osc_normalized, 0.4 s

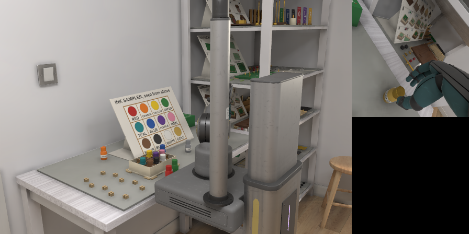R 364 -594 90, 0 0 -100, 26 -97 0, 34, tips 13 16 104, 18 63 105, 3 63 105. Base. Camera -536 922 559, 62 -75 -25, -77 -63 -2

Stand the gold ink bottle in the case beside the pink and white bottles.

[0.003, -0.004, -0.074, 0.000, 0.000, 0.000, 0.60, -0.001, 0.048, 0.000, 0.000, -0.044, 0.000, 0.004, -0.044, 0.000, 0.000, 0.000, 0.000]
